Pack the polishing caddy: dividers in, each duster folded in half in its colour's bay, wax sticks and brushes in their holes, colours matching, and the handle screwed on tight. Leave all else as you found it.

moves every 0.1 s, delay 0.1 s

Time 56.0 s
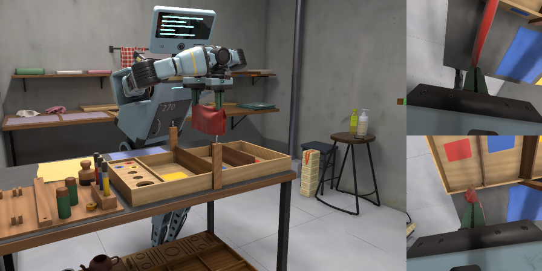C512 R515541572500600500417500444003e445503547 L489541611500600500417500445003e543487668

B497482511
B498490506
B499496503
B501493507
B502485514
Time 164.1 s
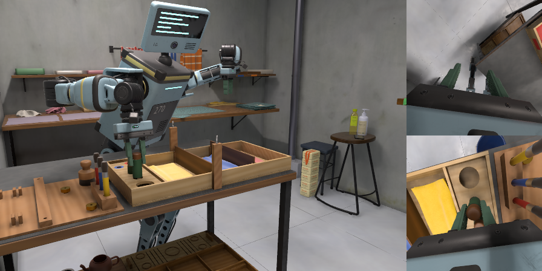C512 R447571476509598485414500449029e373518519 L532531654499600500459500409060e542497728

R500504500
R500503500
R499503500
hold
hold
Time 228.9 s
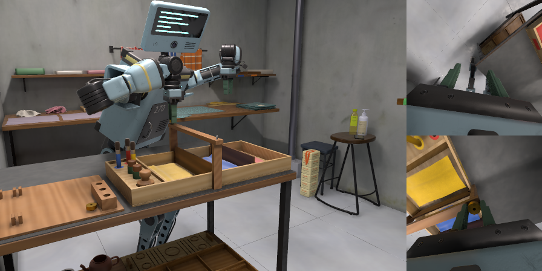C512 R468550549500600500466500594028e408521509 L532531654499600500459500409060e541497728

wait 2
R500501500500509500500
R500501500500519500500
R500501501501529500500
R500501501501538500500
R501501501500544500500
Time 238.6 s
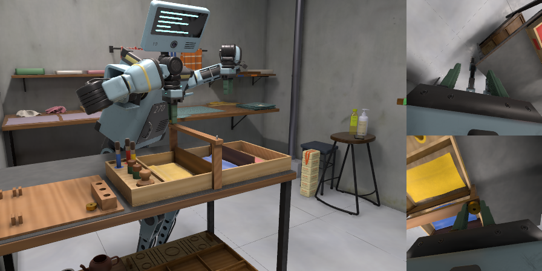C512 R468550549500600500458500591027e407521509 L532531654499600500459500409060e541497728

R500500500500520500500
R500500500500530500500
R500500500500537500500
R500500500500543500500
R500500500500546500500
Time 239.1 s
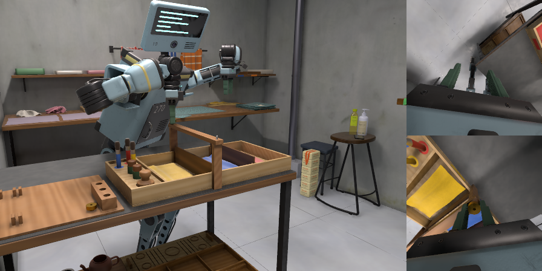C512 R468550549500600500499500600027e407521509 L532531654499600500459500409060e541497728

R500500500500547500500e499496500
R500500500500548500500
R500500500500548500500
R500500499501548500500
R500500500501548500500
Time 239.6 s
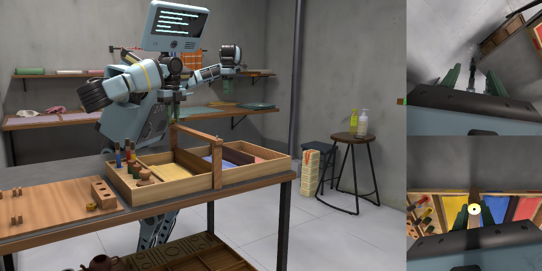C512 R469550549501600500577500563027e407520509 L532531654499600500459500409060e541497728

R500500500500548500500
R500500500500548500500
R500500499500548500500e498496500
R500500499500548500500
R500500499500548500500
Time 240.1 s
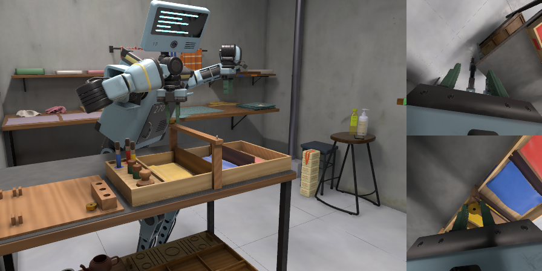C512 R469550549501600500597499478027e407520509 L532531654499600500459500409060e541497728

R500500499500545500500
R500500500500541500500
R500500500500533500500
R500500500500524500500
R500500500500513500500
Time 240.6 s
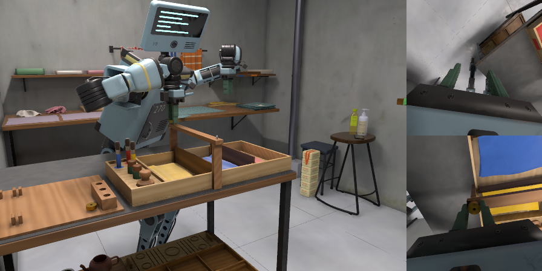C512 R469550549501600500553499415027e407519509 L532531654499600500459500409060e541497728

hold
hold
R500500500500508500500
R500500500500518500500
R500500500501528500500
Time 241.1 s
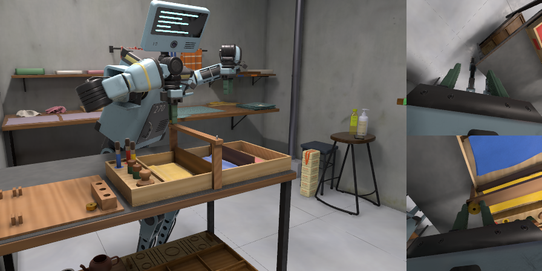C512 R469550549501600500538499407027e407520509 L532531654499600500459500409060e541497728

R500500500501535500500e499496501
R500500500500540500500e499496500
R500499500500544500500e499497500
R500499500500545500500
R500499499500545500500
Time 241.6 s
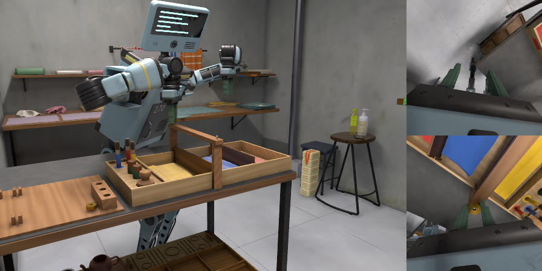C512 R469550548500600500471500404027e407518509 L532531654499600500459500409060e541497728

R500500499500545500500
R500500499500546500500
R499500499500546500500
R499500499500545500500
R499500499500545500500
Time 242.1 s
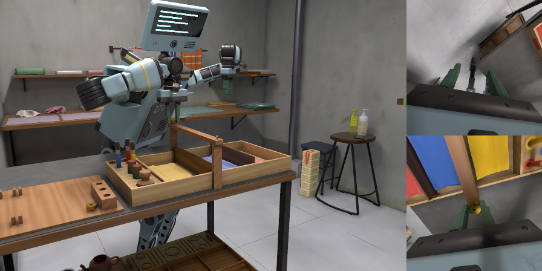C512 R469550548500600500408500460027e406518509 L532531654499600500459500409060e541496728

R499500499500545500500e498496500
R499500499500542500500
R499500499500538500500
R499500499500531500500
R500500500500523500500
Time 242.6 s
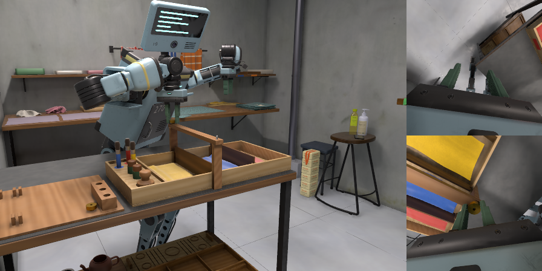C512 R468550548500600500408500538027e406517509 L532531655499600500459500409060e541497728

R500499500500513500500
hold
hold
hold
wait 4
R499498499500500500515
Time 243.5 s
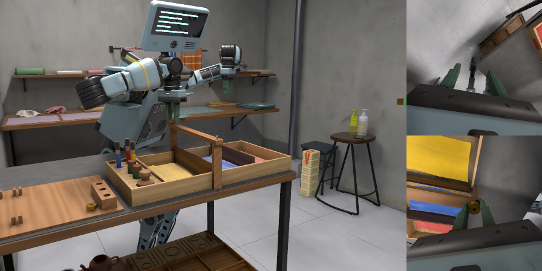C512 R468550548500600500418500557027e406517509 L532531654499600500459500409060e541497728

R499498499500500500510
R500499500
hold
hold
hold
hold
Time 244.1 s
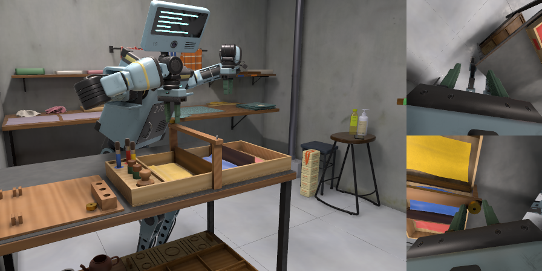C512 R468550548500600500418500557037e406517509 L532531654499600500459500409060e541497728

hold
R500501500
hold
R500501500
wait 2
R499500500500490500500
R499500500500479500500
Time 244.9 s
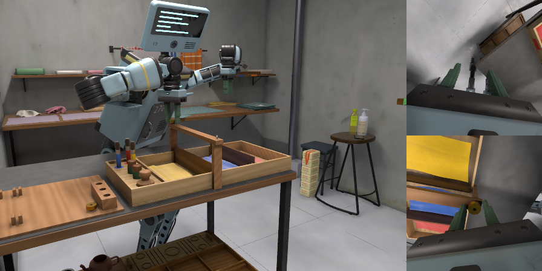C512 R468550548500600500417500556037e406517509 L532531654499600500459500409060e541497728

R500500500500468500500
R500500500500459500500
R500500500500453500500
R500500500500450500500e500498500
R500500500500449500500
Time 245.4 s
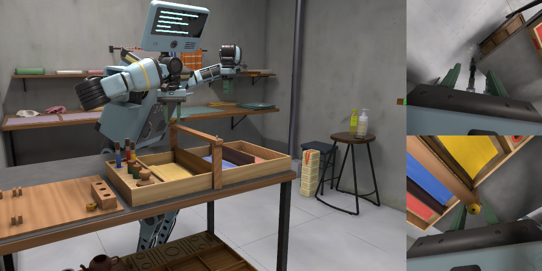C512 R468550548500600500401500487037e406518509 L532531654499600500459500409060e541497728

R500500500500449500500
R500500500500448500500
R500500500500448499500
R500500500500448499500
R500500500499448500500
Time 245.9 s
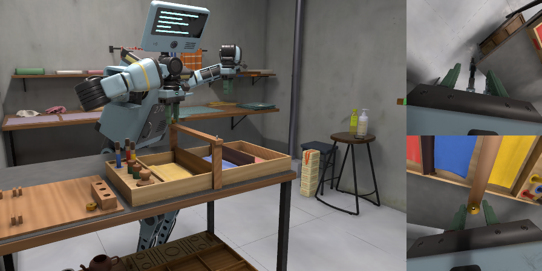C512 R468550548501600500456501410037e406519509 L532531654499600500459500409060e541497728

R500500500499449500500e501498500
R500500500500449500500
R499499500500448500500
R499500500500448500500
R500500500500448500500
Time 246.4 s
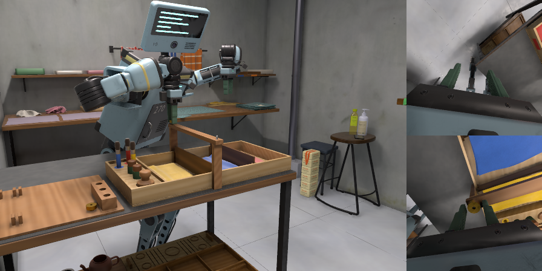C512 R468550548501600500551500414037e406519509 L532531654499600500459500409060e541497728

R501500500500448500500
R501500500500448500500e500499500
R500500500500448500500
R500500500500449500500
R500500500500449500500
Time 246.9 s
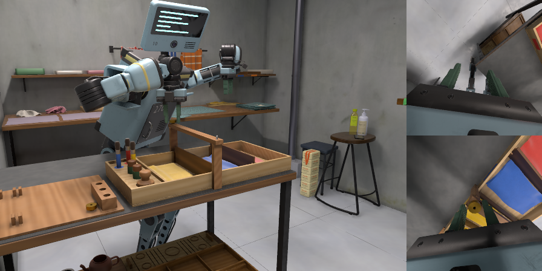C512 R468550548500600500600500495037e406519509 L532531654499600500459500409060e541496728

R500500499500448500500
R500500500500448500500
R500500500500448500500e500499500
R500500500499448500500
R500500500499448500500
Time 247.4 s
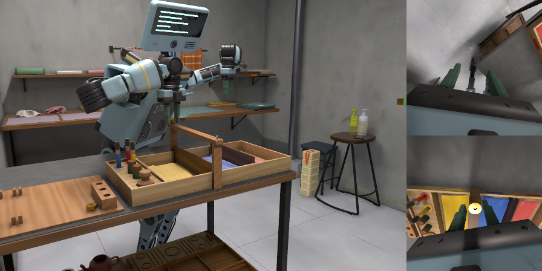C512 R468550548500600500560499580037e407520509 L532531654500600500459500409060e541497728

R500501500500449500500
R500500499500452500500
R500500499500456500500
R500500500500465500500
R500500501500474500500e500498500
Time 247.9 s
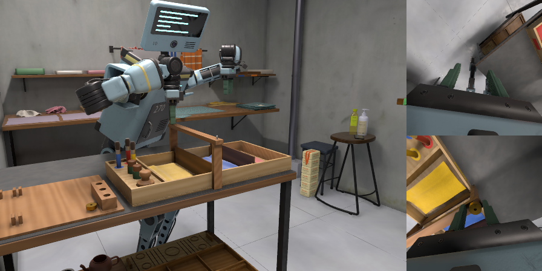C512 R468550548500600500474500597037e407521509 L532531654499600500459500409060e541497728

R500500500500486500500
hold
R500500500500500500500
hold
R500500500500500500496
R501500501
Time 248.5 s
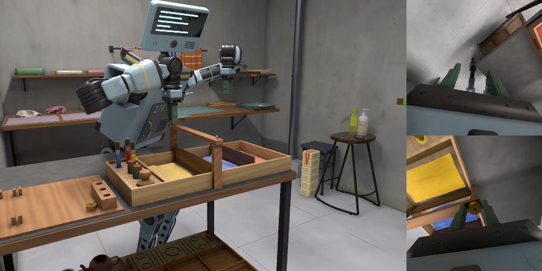C512 R468550548500600500458500591037e407521509 L532531654499600500459500409060e541497728

R502500502500500500496
hold
R500500500500500500496
hold
R500500500500500500496
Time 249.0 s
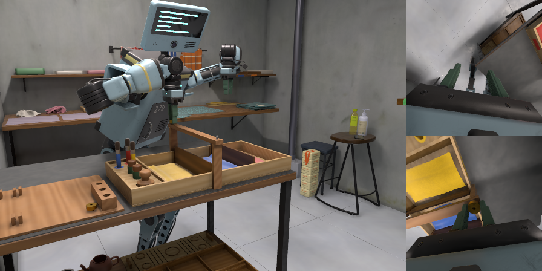C512 R469550549500600500457500591026e408521509 L532531654499600500459500409060e541497728

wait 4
R499500500500509500500
R499500499500519500500
R500500500500527500500
R500500500500535500500
R500500500500540500500
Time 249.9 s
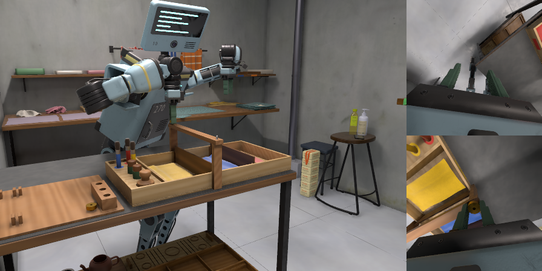C512 R469550549500600500482500598026e408521509 L532531654499600500459500409060e541497728

R500500500500543500500
R499500500500545500500
R499500500500545500500e498496500
R499500500500545500500e498495500
R500500500501545500500
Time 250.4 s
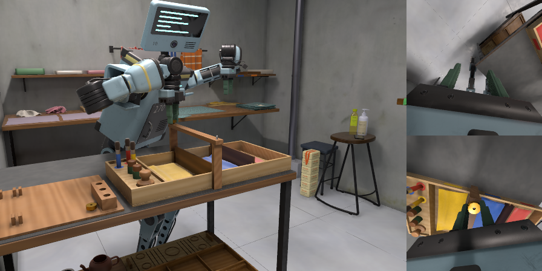C512 R469550549501600500559500581026e407521509 L532531654499600500459500409060e541497728

R500500500501542500500
R500499500500538500500
R500499500500531500500
R500499500500522500500
R500499500500512500500
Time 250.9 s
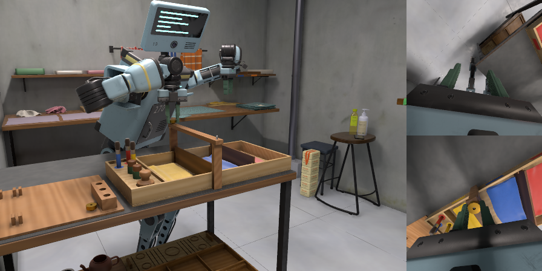C512 R469550549500600500598500519026e407520509 L532531654499600500459500409060e541497728

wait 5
R500498500
hold
hold
R500498500500509500500
R500498500500519500500
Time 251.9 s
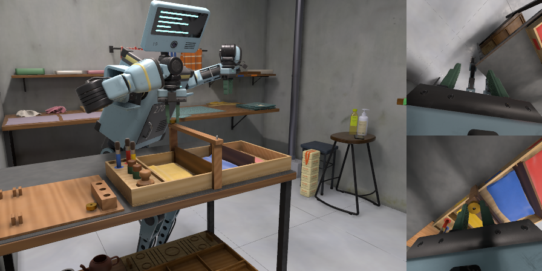C512 R469550549500600500600500507026e407520509 L532531654499600500459500409060e541497728

R500498500500528500500
R500498500500535500500
R501498500500540500500e500496500
R501498500500543500500
R501498500500545500500
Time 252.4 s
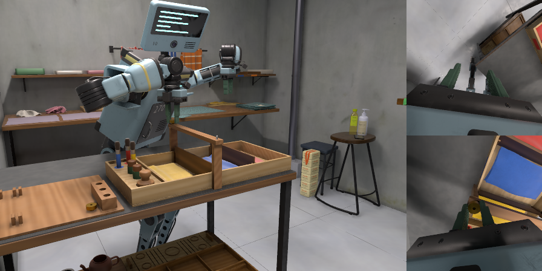C512 R469550549500600500585500447026e407520509 L531531654500600500459500409060e541497728

R501498500500545499500
R501498500500545499500
R501498500500544500500
R501498500500542500500
R501498500500539500500
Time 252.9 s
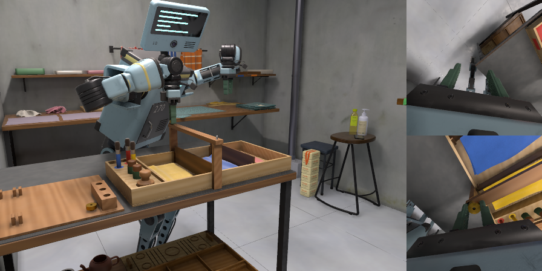C512 R469550548500600500517500401026e407519509 L531531654500600500459500409060e541496728

R501498500500531499500
R501498500500522499500e498496500
R501498500500512500500
R501498500500504500500
hold
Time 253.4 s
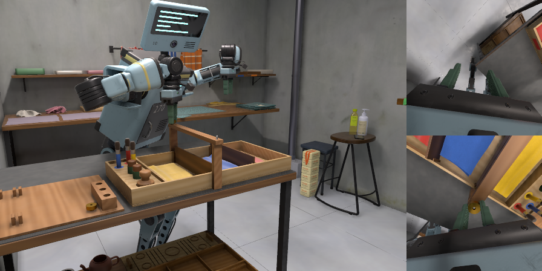C512 R469550548500600500474500403026e407518509 L531531654500600500459500409060e541497728

hold
R501498500500508500500
R501498500500518500500
R501499500500527499500
R501498499500535499500
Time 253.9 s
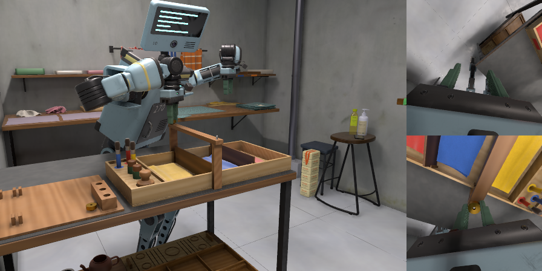C512 R469550548500600500456500410026e407518509 L531531654500600500459500409060e541496728

R501498499500540500500
R501498499500544500500
R501498499500545500500
R501498499500545500500e499496500
R501498499500545500500
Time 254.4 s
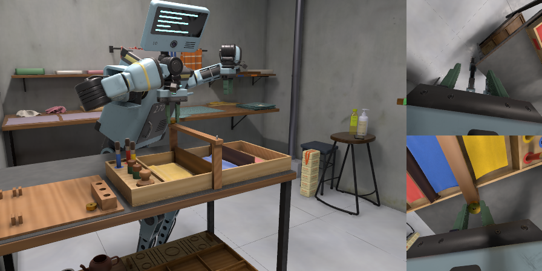C512 R469550549500600500405500468026e407518509 L531531654500600500459500409060e541496728

R501499499500545500500
R501499499500542500500
R501498499500538500500
R501498499500531500500
R500498500499523500500
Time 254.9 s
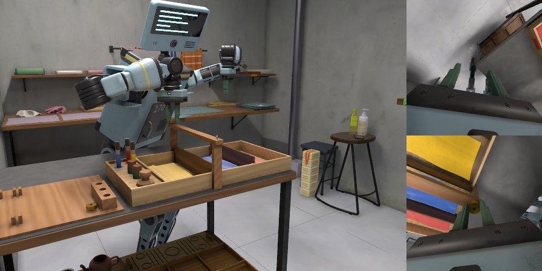C512 R469550549500600500410500544026e406518509 L531531654499600500459500409060e541496728

R500498500499512500500
R500498500500504500500
hold
hold
R500498500500499500515
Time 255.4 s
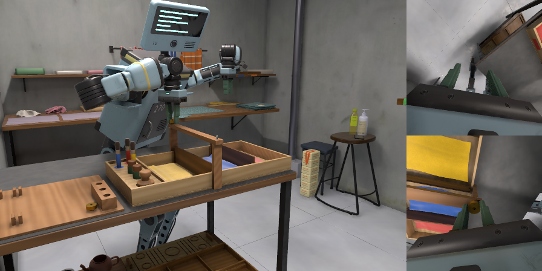C512 R469550549500600500418500558026e406518509 L532531654499600500459500409060e541496728

R500498500500499500512
R500499500500500500500
hold
hold
R500500500
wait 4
R500501500
hold
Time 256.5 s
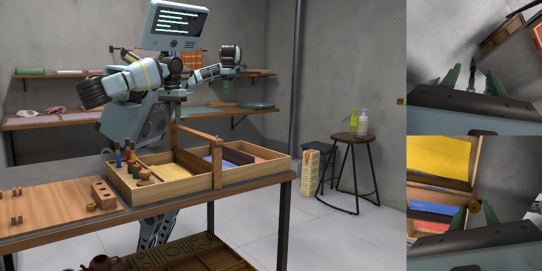C512 R469550549500600500418500557038e407518509 L532531654499600500459500409060e541496728

hold
hold
R500500500500490500500
R500500500500479500500
R500499500500468500500
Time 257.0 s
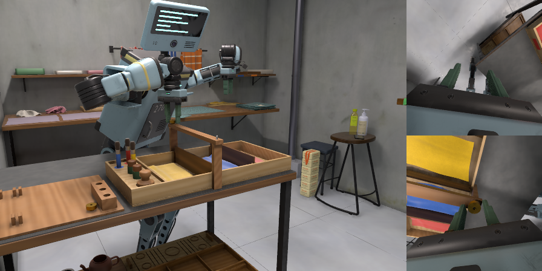C512 R469550549500600500412500548038e407518509 L532531654499600500459500409060e541496728

R499499500500460500500e499498500
R499500500500454500500e498498500
R500500500500450500500e500500500
R500500499500448500500
R500500499500448500500
